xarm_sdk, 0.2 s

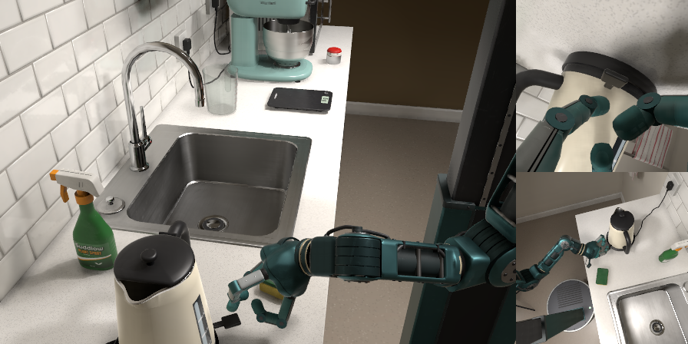R 220 -482 77, 25 -72 -65, 94 33 -1, 10, tips 0 0 153, 17 10 113, -17 10 113. Camera 784 -333 709, -83 -16 -53, -19 98 0
arm.set_servo_cartesian([219.9, -482.3, 77.0, -178.9, 49.4, 110.3])
arm.set_gripper_position(57)
arm.move_thumb(0.0, -0.4, 152.5)
arm.move_index(17.0, 9.8, 112.8)
arm.move_middle(-17.0, 9.8, 112.8)

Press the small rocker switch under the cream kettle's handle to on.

arm.set_servo_cartesian([219.8, -482.5, 58.1, -178.9, 49.4, 110.3])
arm.set_gripper_position(56)
arm.move_thumb(0.0, -0.1, 152.5)
arm.move_index(16.8, 9.5, 113.3)
arm.move_middle(-16.8, 9.5, 113.3)
